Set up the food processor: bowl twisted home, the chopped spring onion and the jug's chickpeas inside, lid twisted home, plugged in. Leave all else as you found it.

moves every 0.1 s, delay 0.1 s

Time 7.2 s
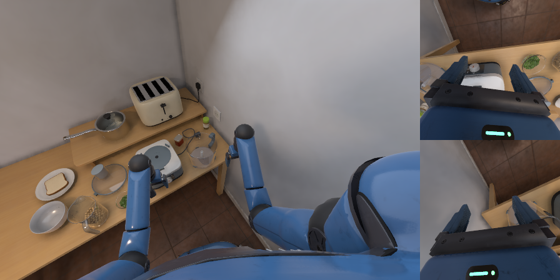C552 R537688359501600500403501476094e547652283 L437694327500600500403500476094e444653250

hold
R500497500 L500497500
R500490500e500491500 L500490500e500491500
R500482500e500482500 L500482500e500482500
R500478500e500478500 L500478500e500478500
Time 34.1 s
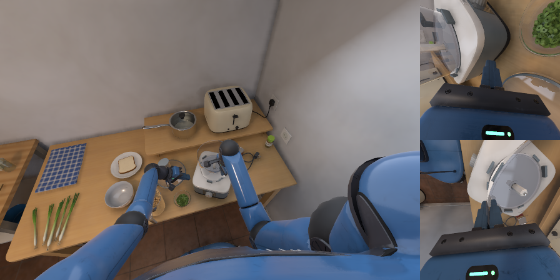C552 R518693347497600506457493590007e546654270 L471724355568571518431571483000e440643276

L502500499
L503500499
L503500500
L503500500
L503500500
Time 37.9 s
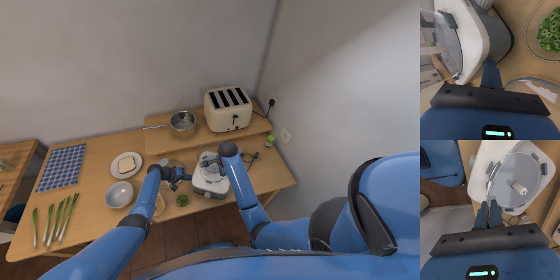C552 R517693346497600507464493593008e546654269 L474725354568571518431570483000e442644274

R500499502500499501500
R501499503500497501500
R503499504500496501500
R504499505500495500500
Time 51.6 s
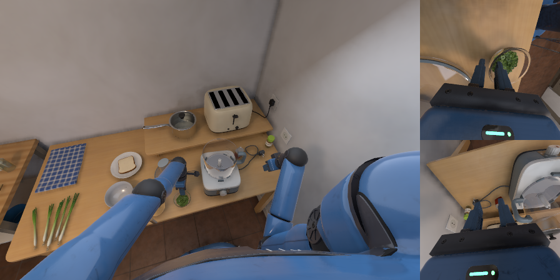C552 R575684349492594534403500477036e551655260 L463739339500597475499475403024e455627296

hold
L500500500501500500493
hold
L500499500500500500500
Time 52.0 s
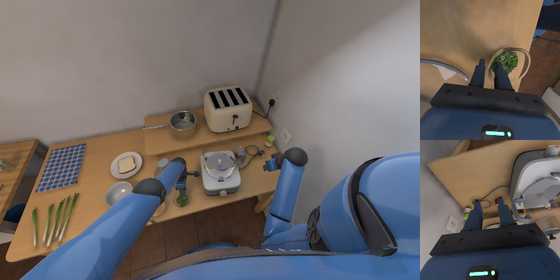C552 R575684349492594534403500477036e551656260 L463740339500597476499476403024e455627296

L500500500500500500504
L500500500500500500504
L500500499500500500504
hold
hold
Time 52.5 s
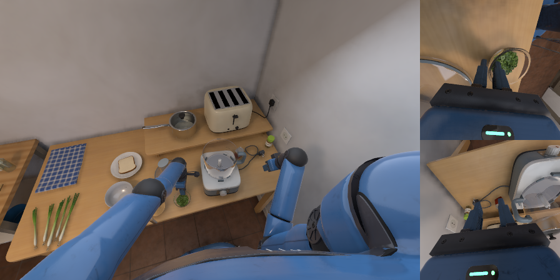C552 R575684349492594534403500477036e551655260 L463740339500597476499476403017e455627296

L500499500500500500504
L500499500500500500496
hold
hold
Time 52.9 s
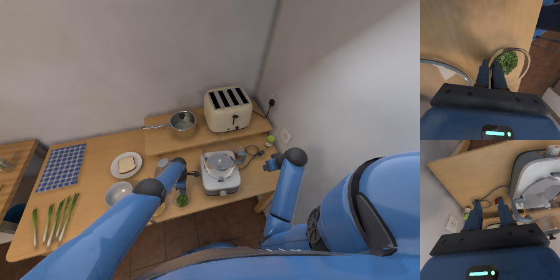C552 R575684349492594534403500477036e551655260 L463740339500597476499476403011e455627296

L500500500500500500504
L500500500500500500504
hold
hold
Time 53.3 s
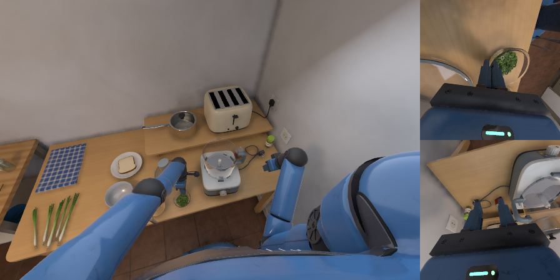C552 R575684349492594534403500477036e551655260 L463739339500597475499475403006e455627296

hold
hold
hold
hold
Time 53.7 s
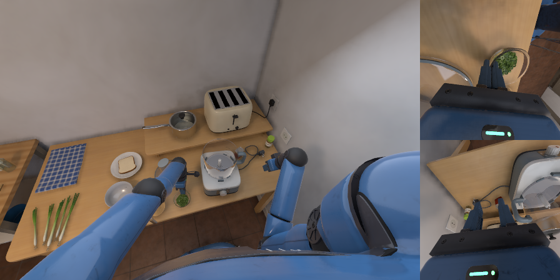C552 R575684349492594534403500477036e551655260 L463739339500597475499475403006e455627296

hold
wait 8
L500500502e499508493
L500497502
L500490501
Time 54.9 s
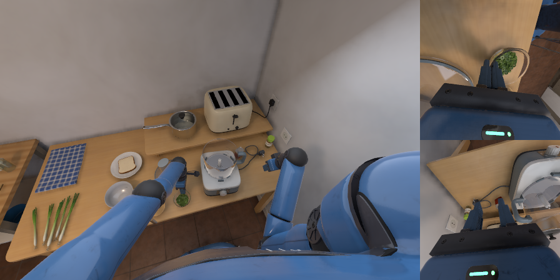C552 R575684349492594534403500477036e551655260 L463739339500597475499475403006e455628295

L500484499
L500480499
L500478499
L499479499
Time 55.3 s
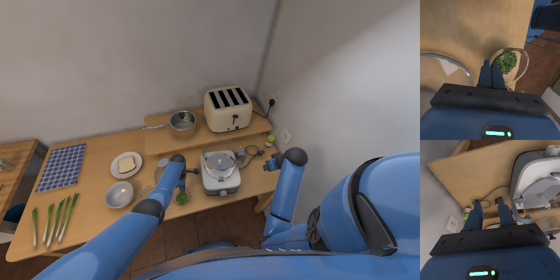C552 R575684349492594534403500477036e551655260 L463731340500597476499476403006e453638284

L499482499
L500487500
L500493501
L500496500
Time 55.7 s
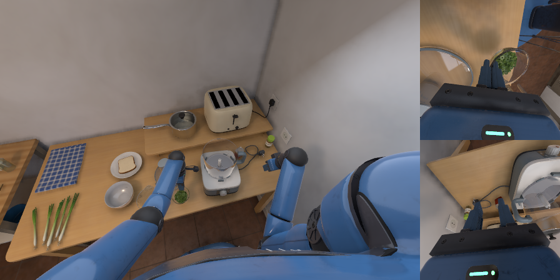C552 R575684349492594534403500477036e551655260 L463725339500597476499476403006e452642279

L500498500
hold
hold
L501495501501501500500
L502489501502502500500
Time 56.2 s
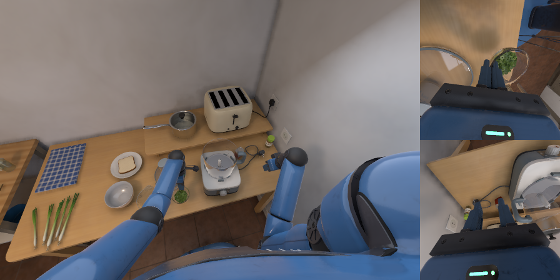C552 R575684349492594534403500477036e551655260 L462724339500597476499476403006e452642279

L502481502503503500500
L503474503505504499500
L504467505507506499500
L504463506508506500500
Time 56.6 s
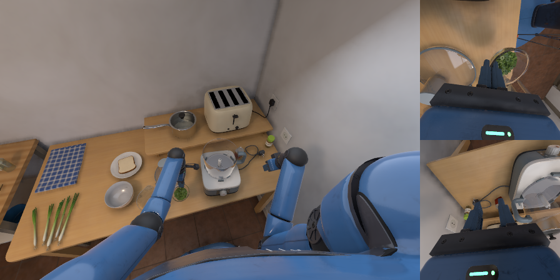C552 R575684349492594534403500477036e551655260 L464716341500598481494481402006e452644274

L504461508508506500500
L504461508507507499500
L503461507508507499500
L503460506509507498500
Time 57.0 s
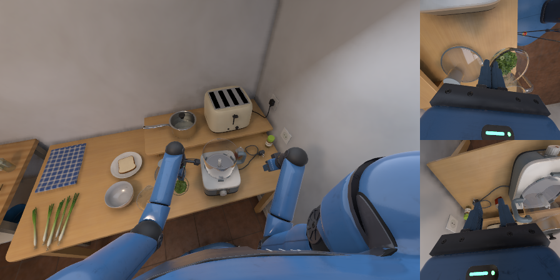C552 R575684349492594534403500477036e551655260 L465699344499600494484494401006e452647269

L503460505509507498500
L503462503508507498500
L502464503509507497500
L501465503509507497500
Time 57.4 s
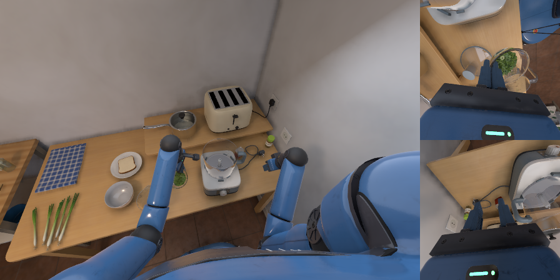C552 R575684349492594534403500477036e551655260 L467682346502600508473508404006e452648267

L502467503509507497500
L505468504509507497500
L511471506508508497500
L517475509507509497500
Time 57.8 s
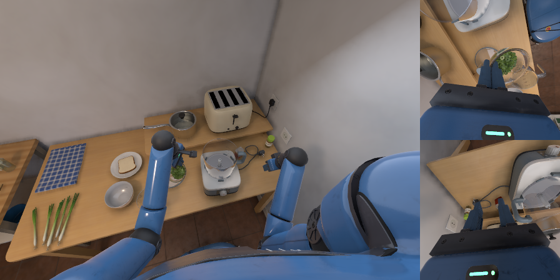C552 R575684349492594534403500477036e551655260 L468667347509597522464523410006e452648266

L525482513506509497500
L532488517505510497500
L537494518503510498500
L537497517502509498500
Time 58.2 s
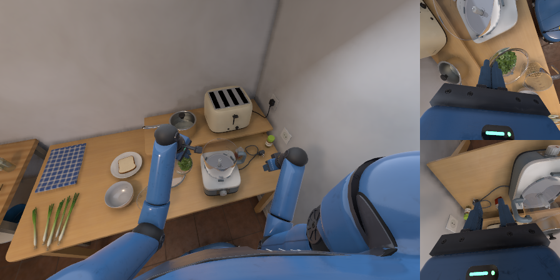C552 R575684349493594534403500477036e551655260 L478659353517594529453533418006e454646270

L537497517502510498500
L537497517502510498500
L537497517502509498500
L537497517503509498500
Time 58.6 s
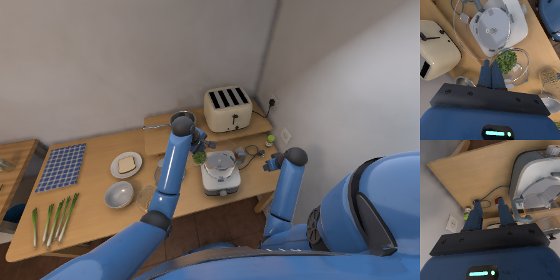C552 R575684349493594534403500477036e551655260 L495658361523593528442537427006e460641277

L537497517502510498500
L537497517502510498500
L537497517502509497500
L537497516502509497500
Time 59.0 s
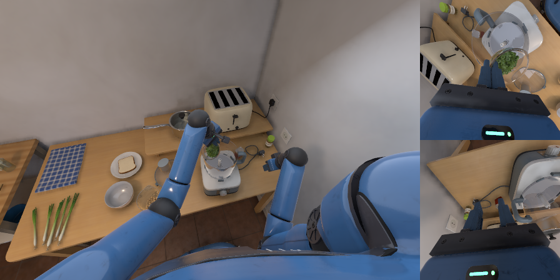C552 R575684349493594534403500477036e551655260 L512657369530591527433541438006e467635285

L536498516503510498500
L536499516503510498500
L533499515502508498500
L528498513502507499500
